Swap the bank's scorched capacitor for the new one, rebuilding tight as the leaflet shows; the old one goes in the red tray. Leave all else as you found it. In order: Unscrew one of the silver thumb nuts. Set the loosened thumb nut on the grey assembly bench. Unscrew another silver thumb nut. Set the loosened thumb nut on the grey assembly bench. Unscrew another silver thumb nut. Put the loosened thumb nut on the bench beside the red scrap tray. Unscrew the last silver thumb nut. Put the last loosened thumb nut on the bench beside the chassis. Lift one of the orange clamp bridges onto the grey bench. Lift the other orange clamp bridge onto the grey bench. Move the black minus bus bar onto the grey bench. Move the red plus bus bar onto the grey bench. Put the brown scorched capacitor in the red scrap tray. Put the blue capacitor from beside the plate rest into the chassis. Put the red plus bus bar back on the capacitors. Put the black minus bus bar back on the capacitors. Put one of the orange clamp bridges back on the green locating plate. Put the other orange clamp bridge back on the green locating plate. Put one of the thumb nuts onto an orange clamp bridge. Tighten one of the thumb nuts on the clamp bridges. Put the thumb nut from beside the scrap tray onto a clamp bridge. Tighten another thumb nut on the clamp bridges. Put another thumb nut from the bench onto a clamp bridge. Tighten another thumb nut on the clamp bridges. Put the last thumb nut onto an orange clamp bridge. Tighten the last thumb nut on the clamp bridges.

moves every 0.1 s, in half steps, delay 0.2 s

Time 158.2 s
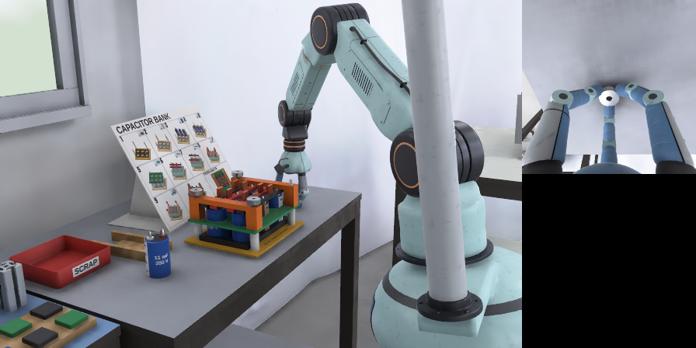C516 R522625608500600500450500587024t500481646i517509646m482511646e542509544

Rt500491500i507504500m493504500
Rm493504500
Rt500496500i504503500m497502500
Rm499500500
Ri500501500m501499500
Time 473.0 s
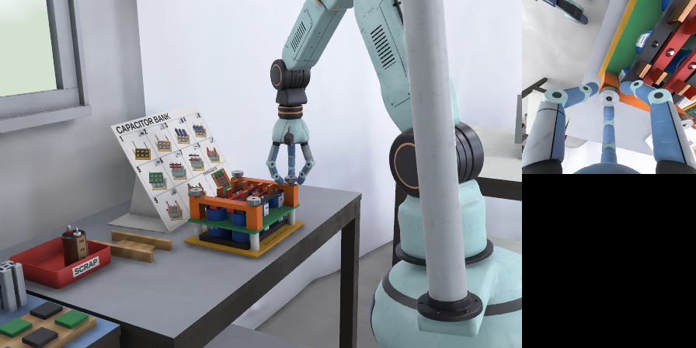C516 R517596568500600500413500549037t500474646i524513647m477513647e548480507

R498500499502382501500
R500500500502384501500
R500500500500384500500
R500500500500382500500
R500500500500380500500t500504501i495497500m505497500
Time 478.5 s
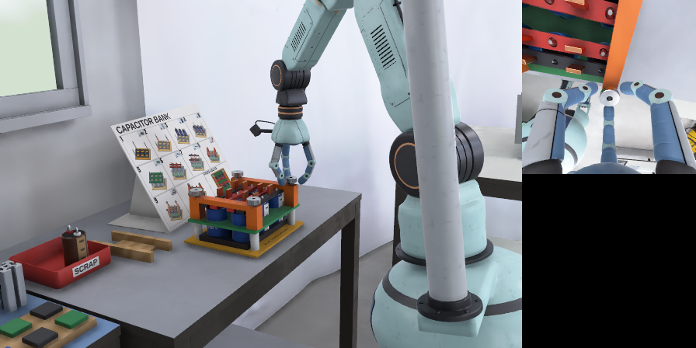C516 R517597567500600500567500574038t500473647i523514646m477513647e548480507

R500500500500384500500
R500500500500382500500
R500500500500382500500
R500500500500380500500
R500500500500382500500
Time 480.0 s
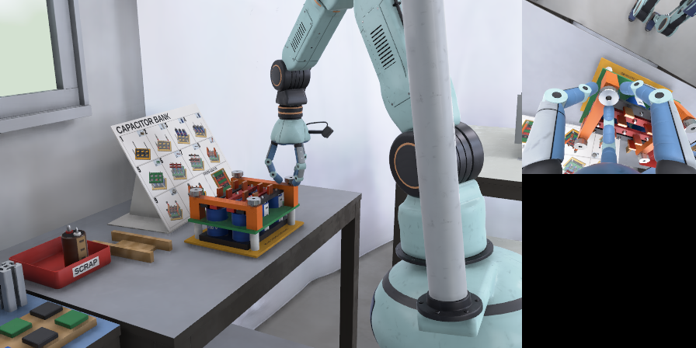C516 R517597568500600500452500412038t500473647i523514646m477513647e548480507

R500500500500432500500t500505500i496498500m504498500
Rt500505500i497498500m504498500
Rt500500499i496498500m504498500
R500500500502500501500t500502499i499499500m501499500
Rt500510496i490494495m511494495
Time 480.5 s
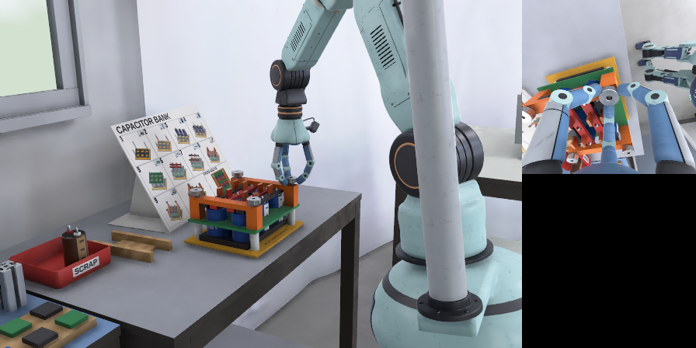C516 R517597568500600499525499403027t500479647i519511647m482511647e548480508

R500500500500500500500t500519492i481488489m520488488
R500500500498508499500t500523488i474484483m526485482
R500500500500550500500
R500500500500594500500
R501498498500614500500t500521489m524485484
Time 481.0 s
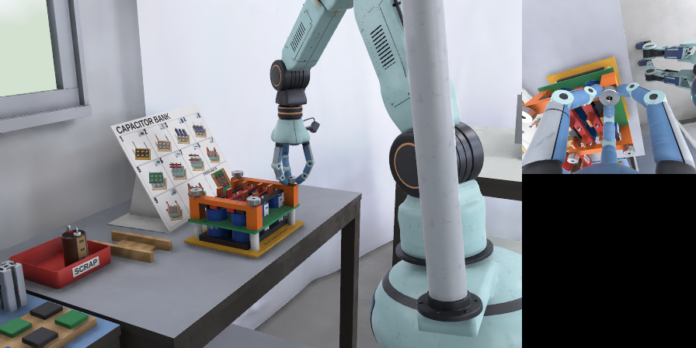C516 R517597568500600500522500403023t500481646i517511646m484510646e548480508

R501500498498618499500i474486484
R501500498498620499500
R499498497500618500500
R499500497500616500500
R499500497498618499500
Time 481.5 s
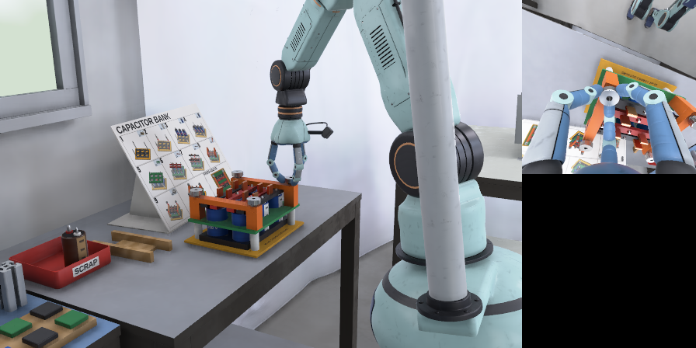C516 R517597568500600500428500431022t500481646i517510646m484510646e548480508

R498498499498616499500
R498500499500618500500
R499500497500618500500
R498498499499618502500
R498500499499620502500
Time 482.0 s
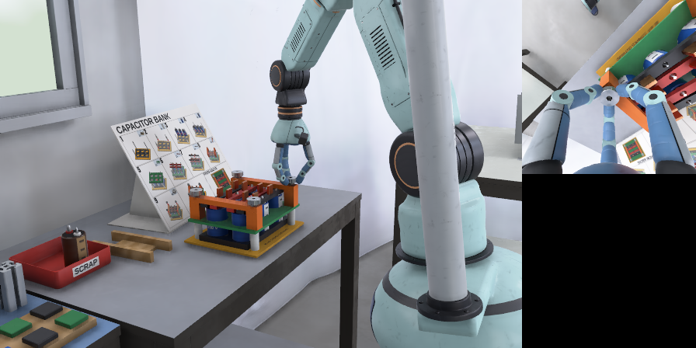C516 R517597568501600500406501534022t500481646i517510646m484510646e548480508

R498500499500618500500
R498498499500618500500
R498500499500618500500
R498500499500616500500
R497498501500620500500
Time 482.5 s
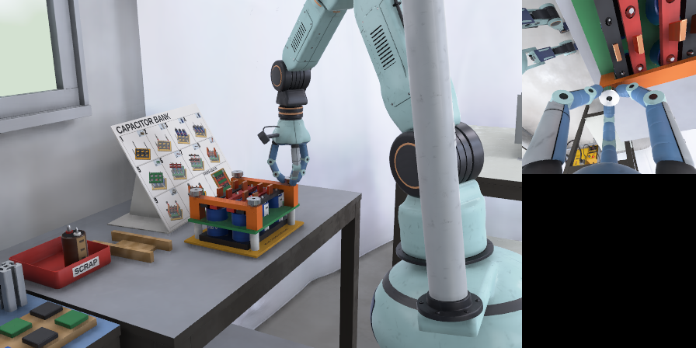C516 R517597568500600500491500600022t500481646i517511646m484510646e548480508

R497500501500618500500m524484483
R497500501500616500500
R497500501500618500500
R500500500500618500500
R500500500500618500500
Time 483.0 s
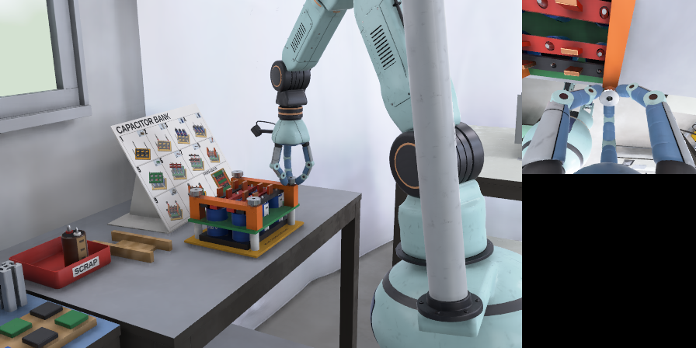C516 R517597568500600500585500552022t500481646i517511646m483510646e548480508

R500500500500620500500t500516493i481488489m519488489
R500500500500618500500t500506498i493496497m507496497
R500500500500610500500t500499500i501501500m499500500
R500500500500568500500t500497500i502502500m497501500
R500500500498524499500t500495500i503503500m496502500
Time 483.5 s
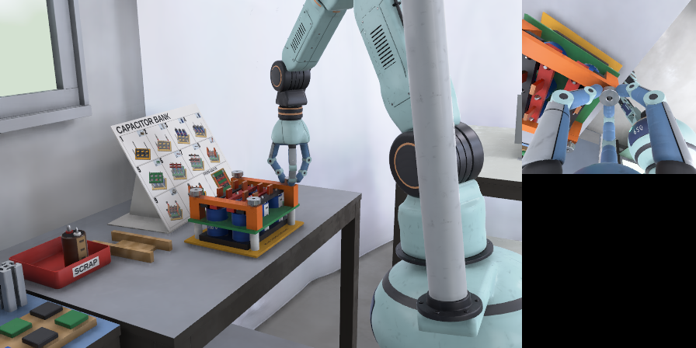C516 R517597568500600500584500445023t500480647i517510646m483510646e548480507

Rt500494500i505503500m494503500
Ri504502500m496502500
Rt500498500i502500500
R500500500502490501500
R500500500502450501500
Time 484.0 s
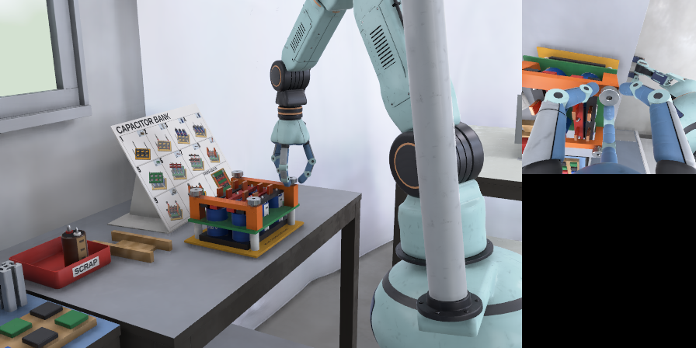C516 R517597568500600500563500422036t500474647i523514646m478513646e548480508

R500500500500406500500
R500500500500386500500
R500500500500382500500
R500500500500382500500
R500500500500384500500
